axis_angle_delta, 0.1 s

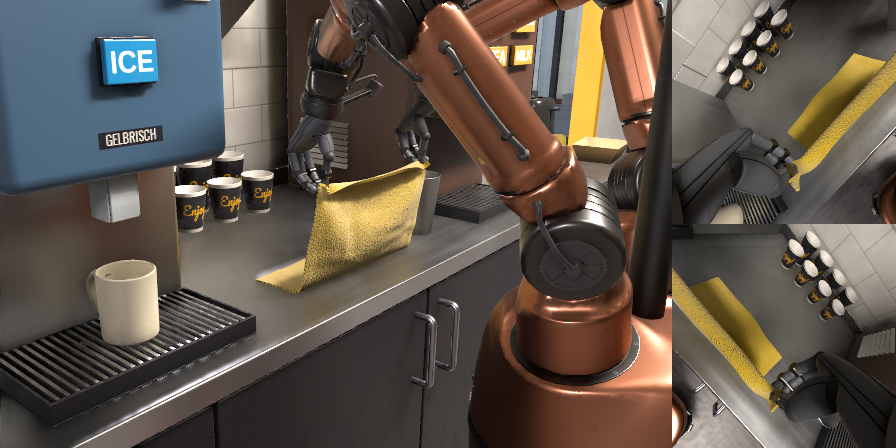R 446 -161 197, -36 0 -93, 93 1 -36, 0, tips 14 37 102, 19 49 105, 5 48 105, -10 42 102. L 448 119 198, -36 -1 -93, -93 0 36, 0, tips 16 -40 101, 18 -51 106, 4 -46 104, -10 -43 102. Camera -223 900 446, 61 -74 -29, -77 -64 1

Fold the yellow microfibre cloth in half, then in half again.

right position: 0.8 0.0 -2.7; rotation: -0.02 -1.00 0.00 4.0; thumb: 0.5 3.2 -2.2; index: -0.3 -2.4 -1.3; middle: -0.1 -1.4 -0.7; ring: 0.0 0.0 0.0
left position: 0.4 0.2 -2.7; rotation: -0.02 -0.99 0.12 4.0; thumb: 0.3 -2.9 -2.0; index: -0.2 2.7 -1.3; middle: 0.0 1.1 -0.5; ring: 0.0 0.0 0.0
